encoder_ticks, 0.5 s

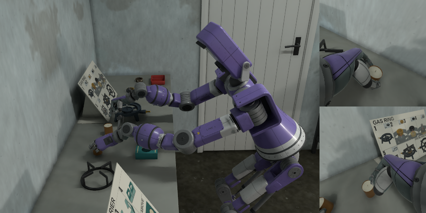R joints 80 22 -22 79 18 -66 76, 749 -203 112, 46 49 -74, 72 -69 0, 0, tips 21 44 80, 18 47 124, 6 44 75, -10 40 66. L joints 94 6 -55 48 13 -41 106, 800 8 54, 48 -58 -65, -77 -64 0, 36, tips 15 -12 124, 15 -81 125, 6 -44 74, -10 -40 66. Torso joints 351. Base. Camera 471 1374 946, 0 -89 -45, -100 1 -3
2954,2297,1796,2941,2252,1296,2907,0,21,44,80,18,47,124,6,44,75,-10,40,66,3114,2113,1418,2589,2196,1578,3250,36,15,-12,124,15,-81,125,6,-44,74,-10,-40,66,351,0,0,2048

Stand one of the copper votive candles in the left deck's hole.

2954,2296,1796,2941,2252,1296,2907,0,21,45,80,17,48,125,6,44,74,-10,40,66,3114,2113,1418,2589,2196,1578,3250,15,16,-20,123,16,-69,125,6,-44,74,-10,-40,66,351,0,0,2048
